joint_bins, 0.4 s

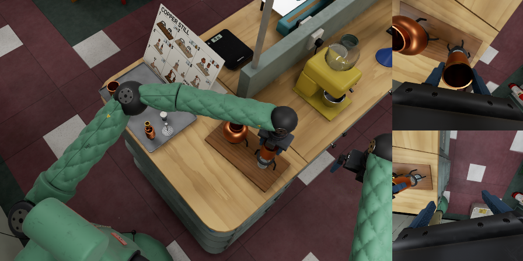R joints -10 119 26 88 119 -104 11, 639 -651 341, 0 0 -100, 0 -100 0, 110. L joints 115 -12 -93 66 -65 92 -108, 688 -392 196, 0 0 -100, -11 -99 0, 60. Torso joints 480. Camera 148 -386 1291, 39 22 -90, 47 -88 -1

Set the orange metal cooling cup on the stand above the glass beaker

128 128 128 128 128 128 128 255 128 128 128 129 128 127 128 111 128
